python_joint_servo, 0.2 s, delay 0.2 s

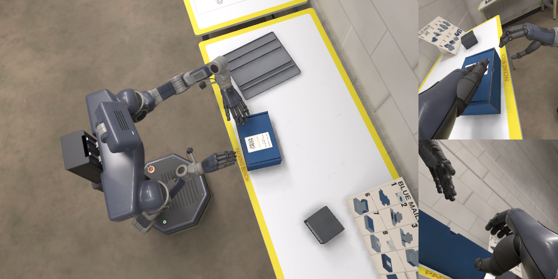R joints -7 -25 -27 118 -127 -39 108, 428 -95 890, 95 -10 -30, 29 -3 96, 57, tips 15 11 125, 21 84 126, 4 82 126, -13 82 122, -28 87 110. L joints 29 63 -37 84 84 -103 -29, 487 106 931, -13 -16 -98, -28 95 -11, 27, tips 56 -104 74, 26 -140 101, 5 -152 105, -17 -144 98, -40 -123 85. Torso joints 442. Base. Camera 351 -514 2353, 0 34 -94, 95 -30 -10
right.servo_j([-0.123, -0.438, -0.476, 2.052, -2.220, -0.679, 1.885])
right.gripper.move(0.057)
right.move_thumb(0.015, 0.011, 0.125)
right.move_index(0.021, 0.084, 0.126)
right.move_middle(0.004, 0.082, 0.126)
right.move_ring(-0.013, 0.082, 0.122)
right.move_little(-0.028, 0.087, 0.110)
left.servo_j([0.511, 1.098, -0.646, 1.458, 1.473, -1.790, -0.505])
left.gripper.move(0.027)
left.move_thumb(0.056, -0.104, 0.074)
left.move_index(0.026, -0.140, 0.101)
left.move_middle(0.005, -0.152, 0.105)
left.move_ring(-0.017, -0.144, 0.098)
left.move_little(-0.040, -0.123, 0.085)
torso.move(0.442)
base.move(0.000, 0.000, 0.000)

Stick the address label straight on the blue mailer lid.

right.servo_j([-0.108, -0.617, -0.304, 2.360, -2.166, -0.440, 1.878])
right.gripper.move(0.064)
right.move_thumb(0.015, 0.007, 0.125)
right.move_index(0.021, 0.086, 0.126)
right.move_middle(0.004, 0.086, 0.126)
right.move_ring(-0.013, 0.086, 0.122)
right.move_little(-0.028, 0.089, 0.109)
left.servo_j([0.816, 1.213, -0.760, 1.532, 1.688, -1.771, -0.453])
left.move_index(0.027, -0.143, 0.097)
left.move_middle(0.004, -0.154, 0.101)
left.move_ring(-0.017, -0.145, 0.097)
torso.move(0.443)
